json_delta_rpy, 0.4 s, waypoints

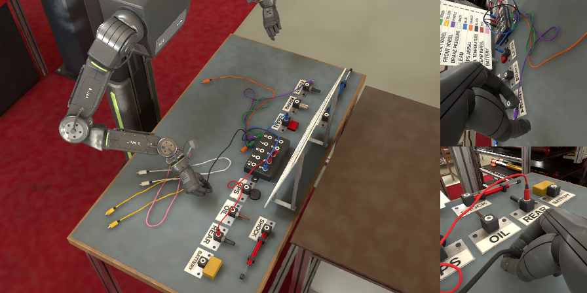R 426 -322 39, 59 35 -73, 51 -86 0, 0, tips 13 33 104, 14 42 105, 6 37 56, -9 35 50, -18 33 45. L 344 383 146, 32 12 -94, -37 93 0, 12, tips 12 -22 105, 13 -57 105, 5 -37 62, -8 -34 55, -18 -33 50. Base. Camera 902 -1080 1381, -31 54 -78, 89 46 -3

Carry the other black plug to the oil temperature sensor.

{"right": {"position": {"x": 0.0, "y": -5.1, "z": -2.5}, "rotation": {"roll": -6.8, "pitch": 11.3, "yaw": 12.6}, "thumb": {"thumb_x": 0.0, "thumb_y": 4.0, "thumb_z": -1.0}, "index": {"index_x": -0.1, "index_y": -2.7, "index_z": -1.8}, "middle": {"middle_x": 0.0, "middle_y": 1.0, "middle_z": -1.0}, "ring": {"ring_x": -0.1, "ring_y": -0.2, "ring_z": -0.7}, "little": {"little_x": 0.0, "little_y": 1.0, "little_z": 0.0}}, "left": {"position": {"x": 0.0, "y": 0.1, "z": -0.1}, "grip": 0.15, "thumb": {"thumb_x": 0.0, "thumb_y": 0.0, "thumb_z": -0.1}, "index": {"index_x": -0.6, "index_y": -0.8, "index_z": 0.1}, "middle": {"middle_x": 0.2, "middle_y": 0.0, "middle_z": -0.1}, "ring": {"ring_x": 0.4, "ring_y": -0.1, "ring_z": -0.3}, "little": {"little_x": 0.1, "little_y": 0.0, "little_z": 0.1}}, "base": {"forward": -0.1, "left": 0.1, "turn_left": 0.0}}
